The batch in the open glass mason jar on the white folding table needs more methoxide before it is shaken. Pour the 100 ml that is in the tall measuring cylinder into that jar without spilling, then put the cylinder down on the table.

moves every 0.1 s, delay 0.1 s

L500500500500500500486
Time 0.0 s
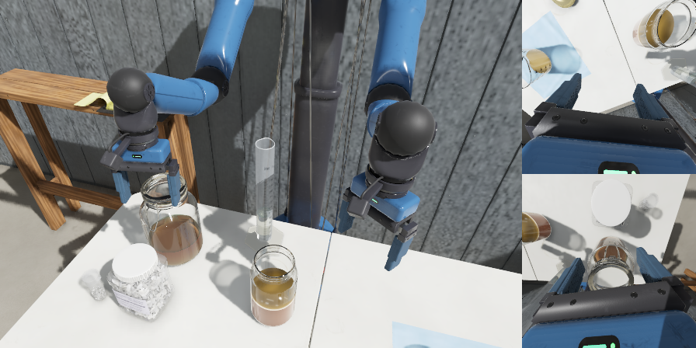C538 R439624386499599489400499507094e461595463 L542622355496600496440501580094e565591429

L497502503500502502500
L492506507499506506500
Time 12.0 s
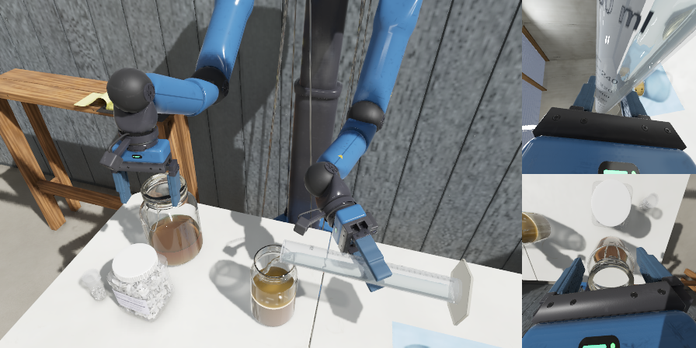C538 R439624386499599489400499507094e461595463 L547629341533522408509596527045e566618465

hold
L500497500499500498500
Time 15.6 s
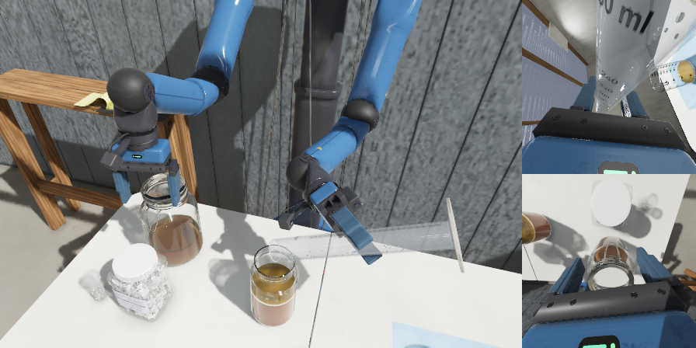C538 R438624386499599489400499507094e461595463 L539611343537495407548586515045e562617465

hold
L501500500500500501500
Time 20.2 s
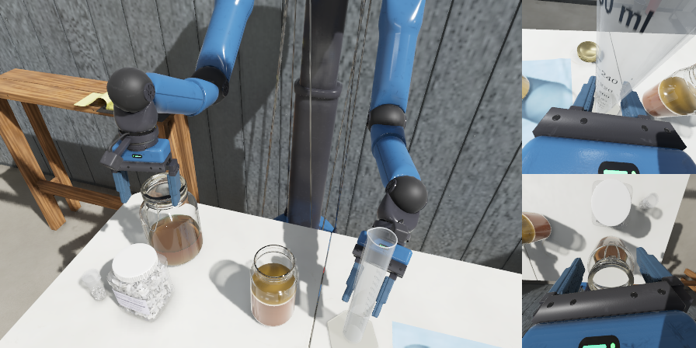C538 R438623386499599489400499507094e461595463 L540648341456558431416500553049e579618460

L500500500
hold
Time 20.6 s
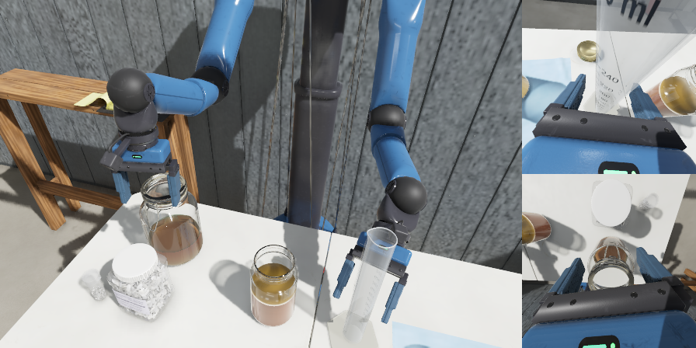C538 R439624386499599489400499507094e461595463 L540649341456558431415500553080e579618460

L506491510
L513483519
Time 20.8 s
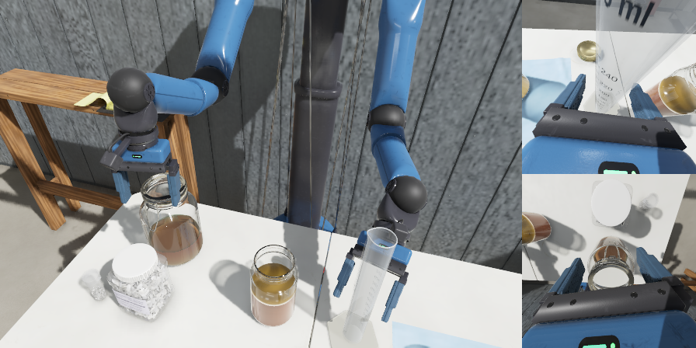C538 R438624386499599489400499507094e461595463 L541648342456558431416500554080e579618461

L518477526
L520474530
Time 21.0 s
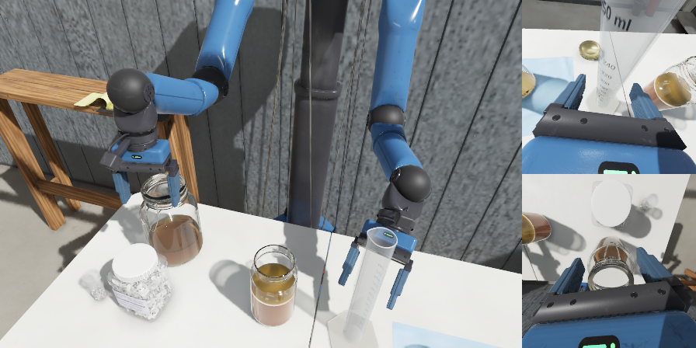C538 R438624386499599489400499507094e461595463 L544644347456558431415500553080e580620464

L519475530
L517478526
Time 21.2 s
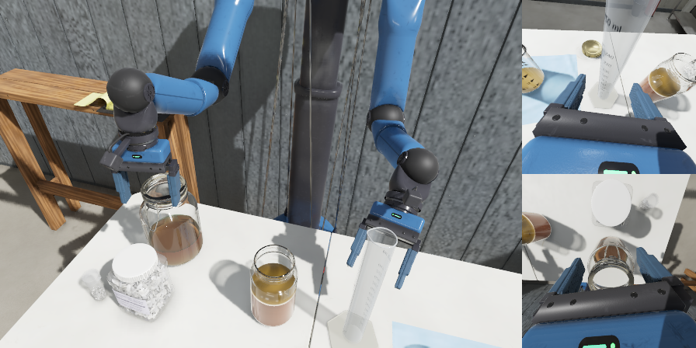C538 R439624386499599489400499507094e461595463 L548638354456558431415500553080e582622470

L514482521
L511486516
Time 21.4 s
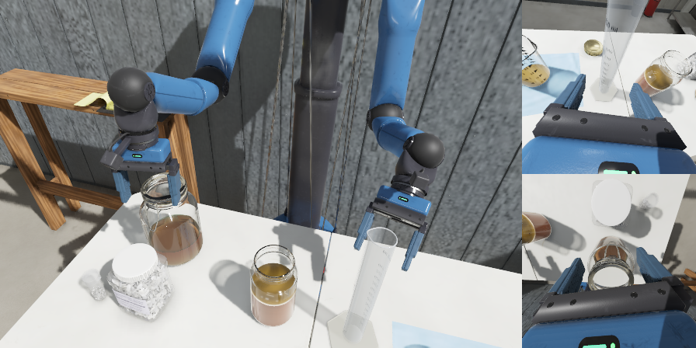C538 R439623386499599489400499507094e461595463 L552633359456558431415500553080e583624475

L506492509
hold
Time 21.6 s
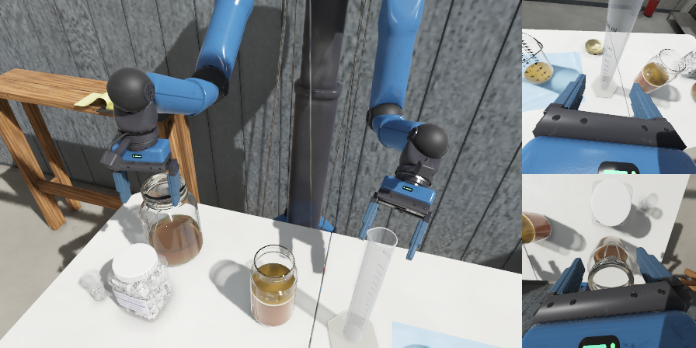C538 R438624386499599489400499507094e461595463 L554631362457558431415500553080e584624477

hold
hold
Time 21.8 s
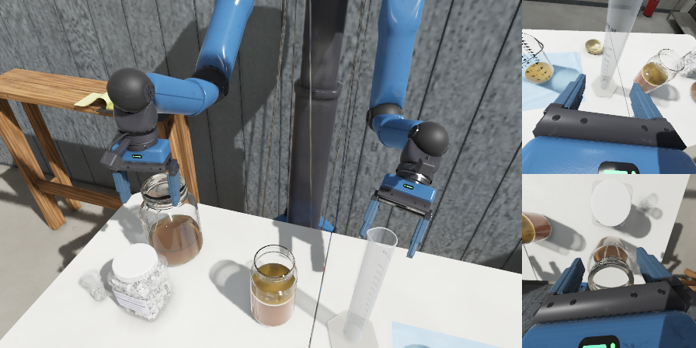C538 R439624386499599489400499507094e461595463 L554630362456558431415500553080e584624478

hold
hold
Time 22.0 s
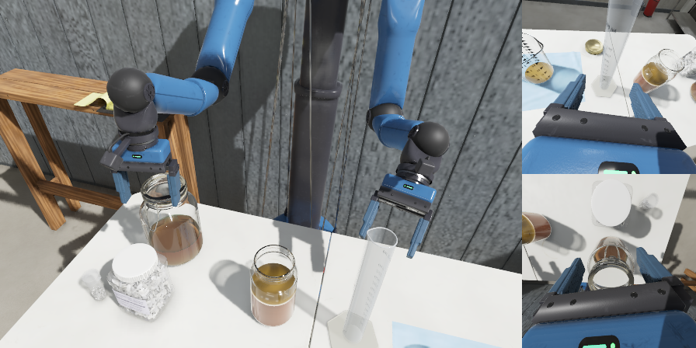C538 R439624386499599489400499507094e461595463 L554630362456558431415500553080e584624478

hold
hold
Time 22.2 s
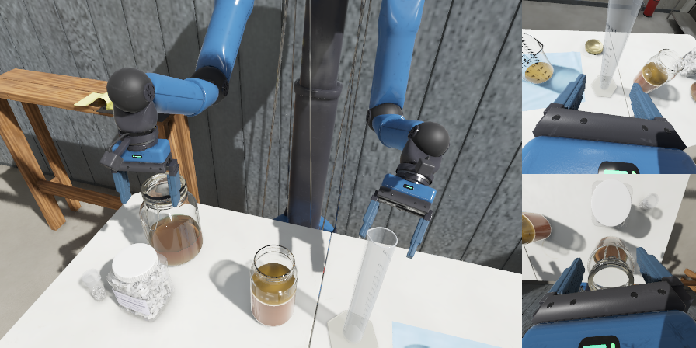C538 R439624386499599489400499507094e461595463 L554630362456558431415500553080e584624478

hold
hold
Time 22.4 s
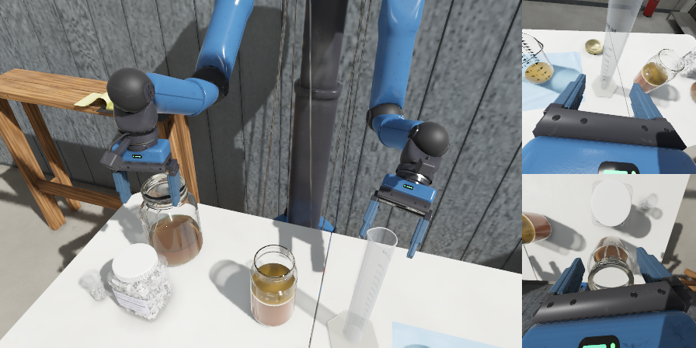C538 R439624386499599489400499507094e461595463 L554630362456558431415500553080e584624478

hold
hold
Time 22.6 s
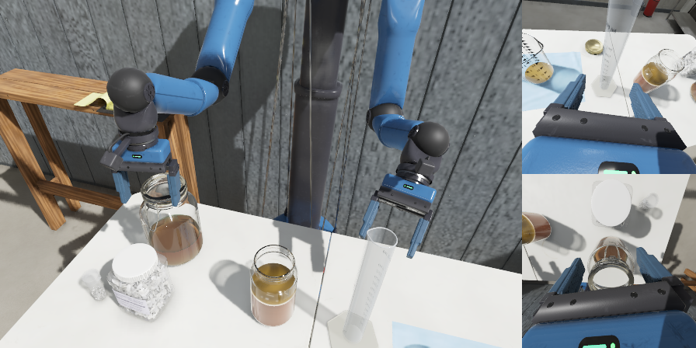C538 R439624386499599489400499507094e461595463 L554630362456558431415500553080e584624478

hold
hold
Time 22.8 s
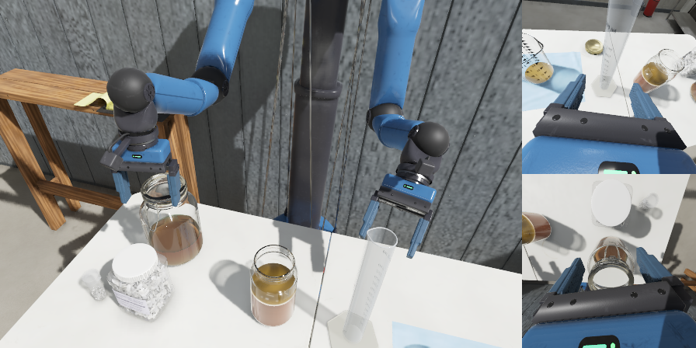C538 R439624386499599489400499507094e461595463 L554630362456558431415500553080e584624478

hold
hold
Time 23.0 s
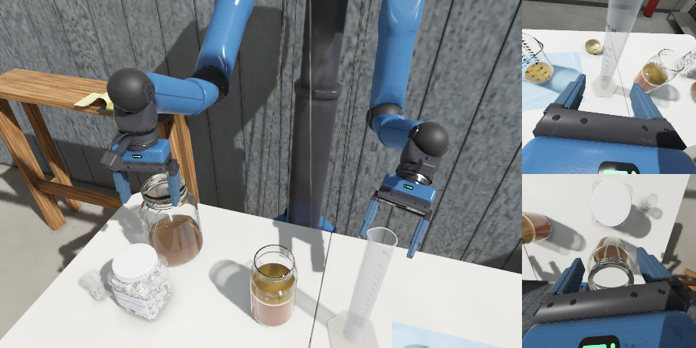C538 R439624386499599489400499507094e461595463 L554630362456558431415500553080e584624478

done
